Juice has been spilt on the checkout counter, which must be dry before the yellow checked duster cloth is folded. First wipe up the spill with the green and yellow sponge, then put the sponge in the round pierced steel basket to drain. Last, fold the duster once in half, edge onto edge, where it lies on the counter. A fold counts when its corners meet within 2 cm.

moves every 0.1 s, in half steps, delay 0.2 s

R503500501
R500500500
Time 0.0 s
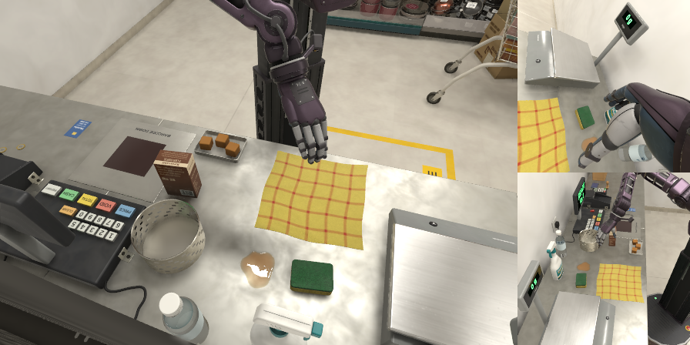C552 R520602350500600500544500410081t513490603i518589604m503590605r489590602l476588586e457530403

R489498492497506499500
R472496481496512500500
R451498470495520498500
R432500460492528498500
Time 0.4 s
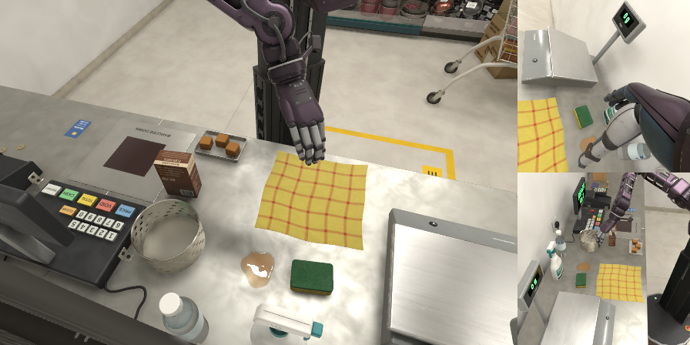C552 R516602347500600498539498408081t513490603i518589604m503590605r489590602l476588586e455531404

R417508457491534496500e465550528
R411520458493538495500e464560531
R413534461496538493500e472576524
R421550464499540494500e478594519
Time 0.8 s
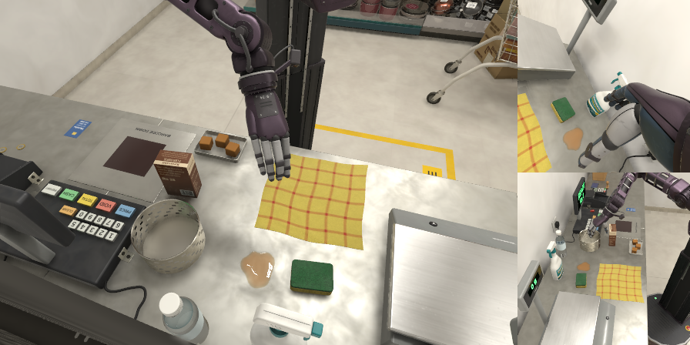C552 R500604339503600493518493402081t513490603i518589604m503590605r489590602l476588586e448541410

R439568467502538492500
R466582471505534493500e512610493
R499590473508526493500e530598479
R534586470509518495500e547592465
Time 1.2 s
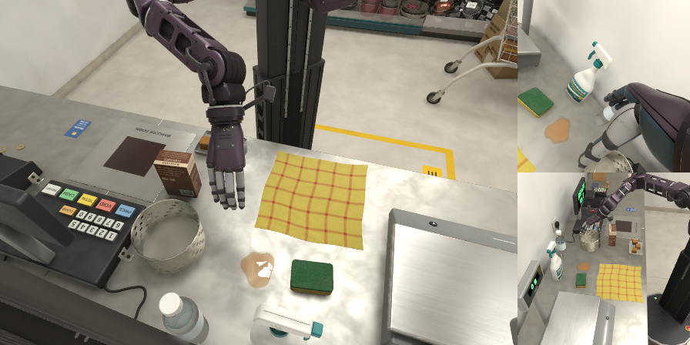C552 R487618332507600494490495401081t513490603i518589604m503590605r489590602l476588586e447563412

R561578469511512499500e562584455
R583562468508508502500e572568449
R596544468505502504500e579552445
R599526469503498505500e579534448
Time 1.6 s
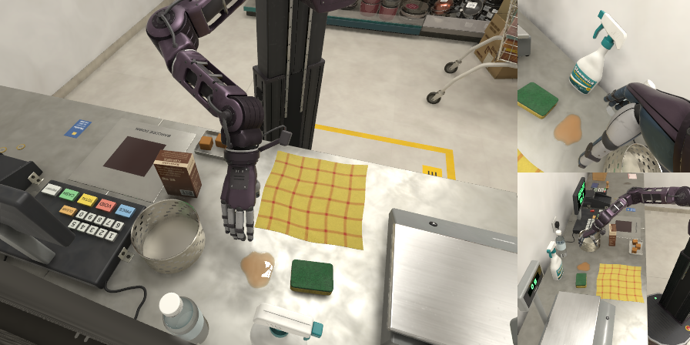C552 R498634325509600500480502402081t513490603i518589604m503590605r489590602l476588586e459581403

R594510471500496509500e576520451
R585498476498494508500e568510458
R571490479498494508500e557502467
R553488485497496506500e544498476
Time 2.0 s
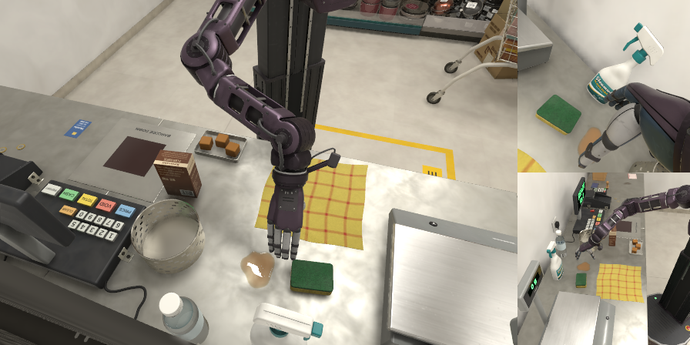C552 R520638318503600502483502401081t513490603i518589604m503590605r489590602l476588586e476586392

R535490492497498504500e526498486
R517494498498498501500
hold
hold
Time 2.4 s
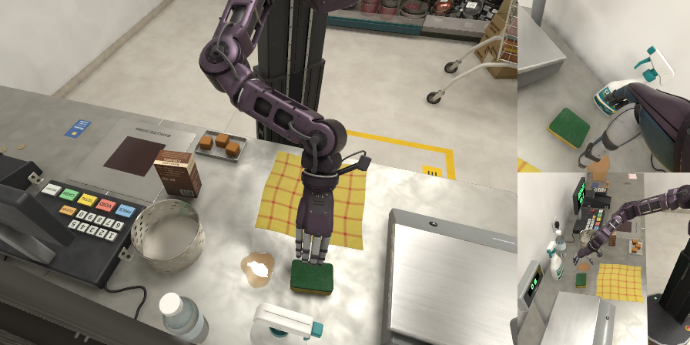C552 R526636316500600500485500401081t513490603i518589604m503590605r489590602l476588586e482586388

hold
hold
R502498504
R501498506
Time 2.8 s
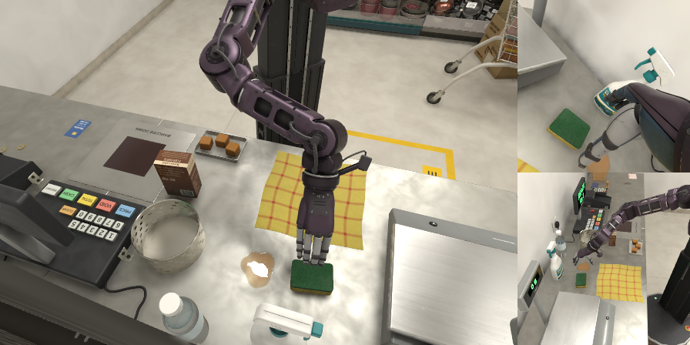C552 R526636315500600500485500401081t513490603i518589604m503590605r489590602l476588586e482586388

hold
hold
hold
hold
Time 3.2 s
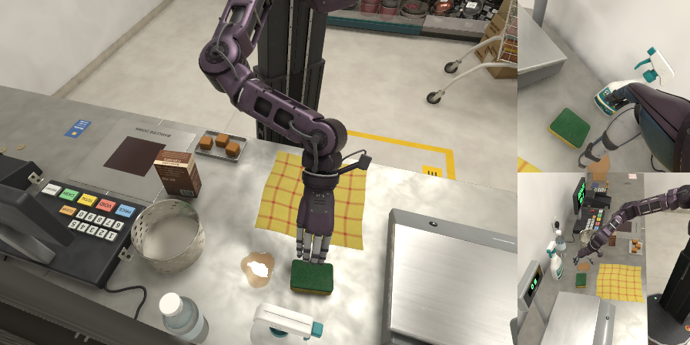C552 R526636316500600500485500401081t513490603i518589604m503590605r489590602l476588586e482586389

R502510504e500510500
R502526504e500528500
R501542502e500542500
R501548502e502546499
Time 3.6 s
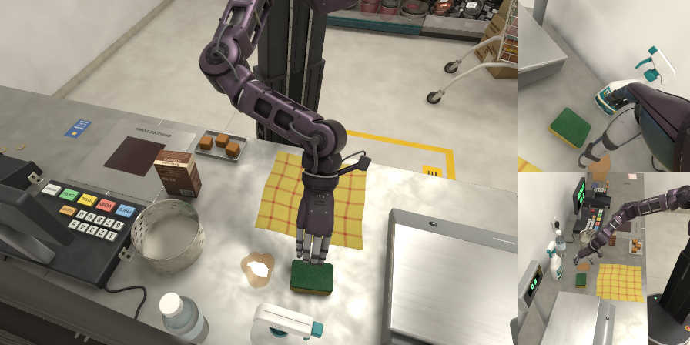C552 R526640316500600500485500401081t513490603i518589604m503590605r489590602l476588586e482588389

R501548502e503546501
R501542502e501542502
R501528502e499534498
Re496520497
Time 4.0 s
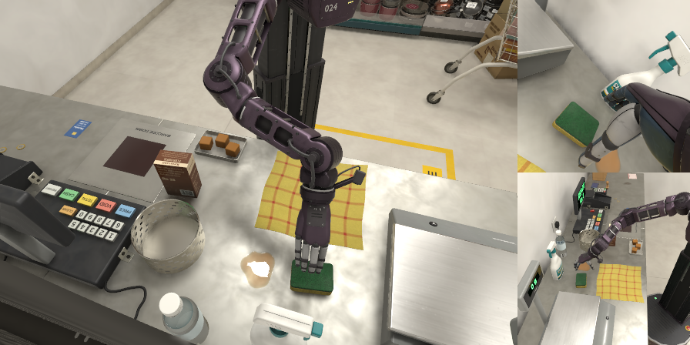C552 R526650316500600500485500401081t513490603i518589604m503590605r489590602l476588586e482598389

hold
hold
hold
R502500504
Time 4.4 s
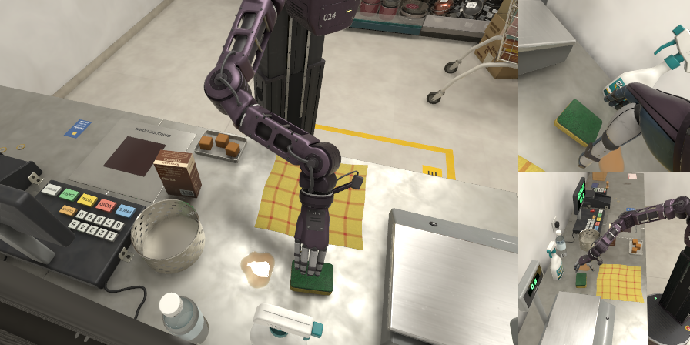C552 R526651316500600500485500401081t513490603i518589604m503590605r489590602l476588586e482601389

R503502501
R503508496
R503518489
R504534482
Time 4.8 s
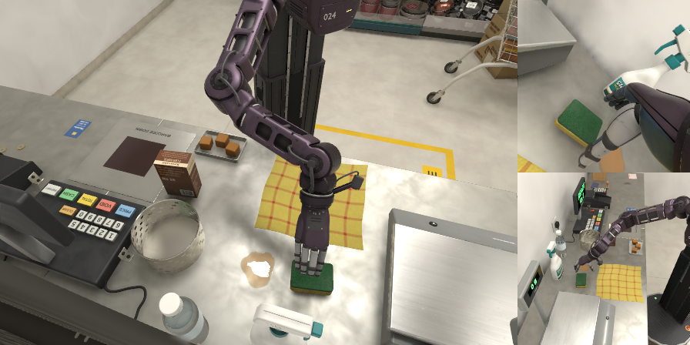C552 R526652315500600500485500401081t513490603i518589604m503590605r489590602l476588586e483601388

R506548478499500503500
R506554481
R504550486
R502550495
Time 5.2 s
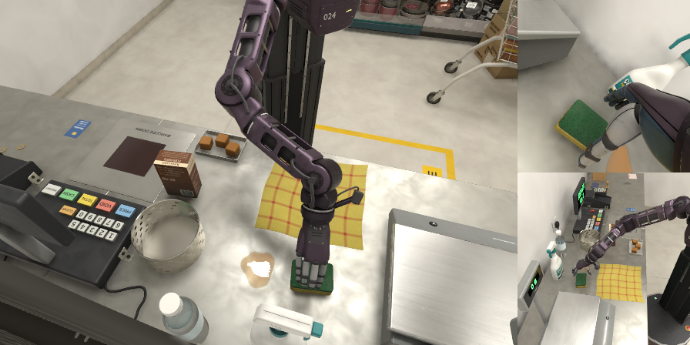C552 R527663310499600500485500401081t513490603i518589604m503590605r489590602l476588586e490605388

R500548500
R501538502
R501524502
R501510502
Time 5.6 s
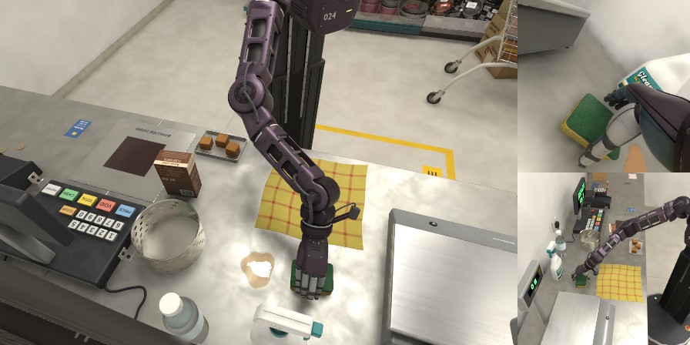C552 R527671310499600500485500401081t513490603i518589604m503590605r489590602l476588586e495608388

hold
R502498504
hold
Rt500506501i500494501m500493500r500493500l500495503
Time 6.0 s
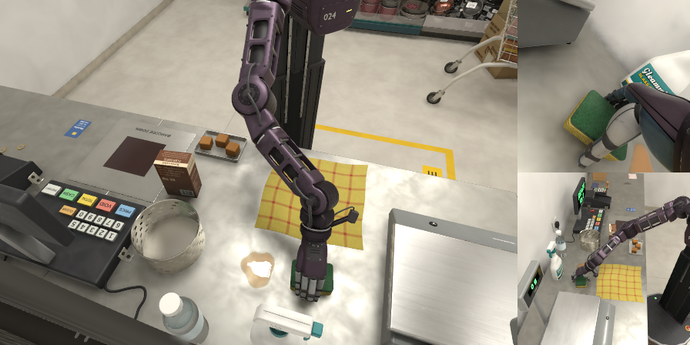C552 R527673310499600500485500401081t513490603i518589604m503590605r489590602l476588586e496609388

Rt500512501i500488501m500488500r500488500l500491504
Rt500512501i500487501m500488500r500488500l501491504
Rt500512500i500489500m500488500r500488500l501492503
Rt500511500i500489500m500488500r500488500l500489502
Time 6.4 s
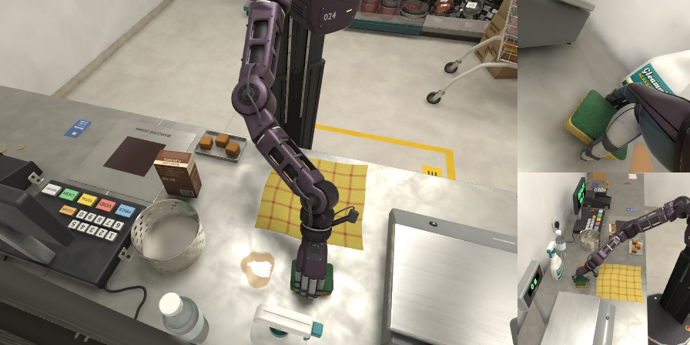C552 R527673310499600500485500401065t513500605i518578606m503579605r490579602l477580590e496609388

Rt500512500i500489500m500488500r500488500
Rt500508500i500490500m500490500r500493500l500494500
Ri500499500m500500499l500497500
Rt500513499i500497499m500499499r500496500l500497500
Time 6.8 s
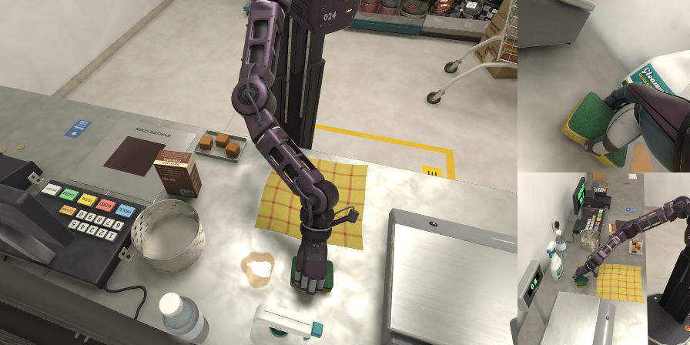C552 R527673310499600500485500401049t513506605i518568606m503567606r489567602l477569592e496609388

Rt500518498i500494499m500498499l500497500
hold
Rt500515498i500493499m500495499r500496500l500497500
Rt499514498i500492499m500495499r500495499l500496500
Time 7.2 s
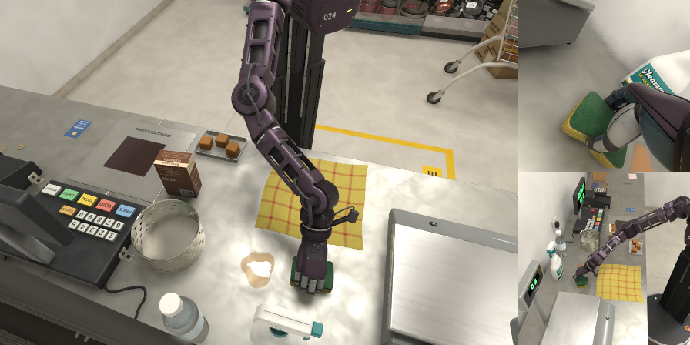C552 R527673310499600500485500401043t514512604i518567605m503567605r489566603l477566592e496609388

Rm500495499r500495499
Rt499513498i500493499m500495500r500495500l500497500
Ri500493499
R501496502t500513498m500496500r501496500l500498500
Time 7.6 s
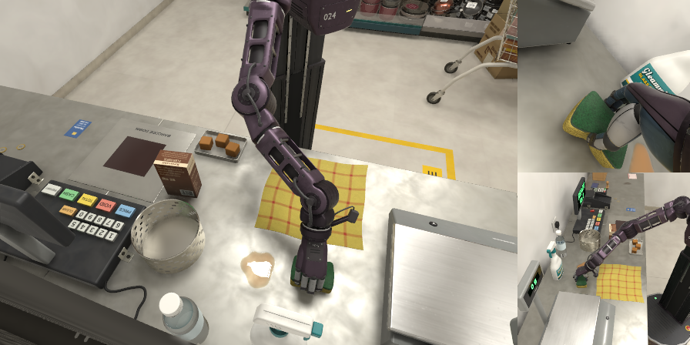C552 R527673310499600500485500401037t514514604i517564605m503564605r489563602l477563592e496609388

R499486503t500513498i500493499m500496499r501496499l500497500
R494474506t499514498r500496499
R472464515i500493499m500496499
R446462530499502498500r500496500
